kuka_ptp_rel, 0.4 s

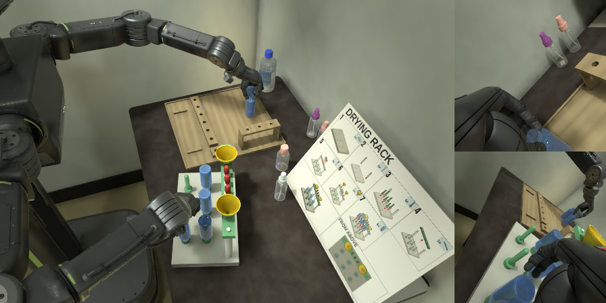R joints 79 92 -88 124 109 -53 -46, 380 -296 120, 2 -2 -100, 37 93 -1, 46, tips 12 10 105, 20 68 106, 5 69 105, -8 34 55, -18 33 50. L joints 79 27 -83 71 54 -61 47, 683 131 102, 0 0 -100, -100 5 0, 13, tips 13 -25 105, 20 -49 106, 6 -52 105, -8 -35 50, -18 -34 45. Torso joints 641. Base. Camera 383 -762 875, 15 65 -75, 97 -24 -1

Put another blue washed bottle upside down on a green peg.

R: PTP_REL {A1 1.87, A2 0.59, A3 2.73, A4 0.84, A5 1.51, A6 -3.49, A7 1.89}
R: GRIP(46.7)
L: PTP_REL {A1 4.53, A2 0.39, A3 2.77, A4 0.99, A5 3.42, A6 -5.56, A7 -2.57}
L: GRIP(0.0)
L: SET_thumb({thumb_x 1.1, thumb_y -0.5, thumb_z 0.0})
